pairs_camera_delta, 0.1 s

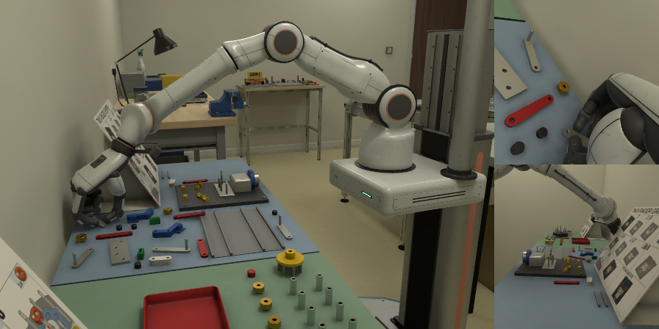R -375 155 1091, -3 94 34, -80 18 -58, 0, tips 24 50 155, 26 81 157, 9 62 106, -14 57 94, -30 56 84. Base. Camera 1264, -2 -96 -28

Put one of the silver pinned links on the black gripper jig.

position x=+0 y=+0 z=+0 grip=-1 thumb thumb_x=+1 thumb_y=+9 thumb_z=-5 index index_x=+1 index_y=-9 index_z=-6 middle middle_x=+0 middle_y=-1 middle_z=-5 ring ring_x=+0 ring_y=+0 ring_z=-4 little little_x=+1 little_y=+0 little_z=-4
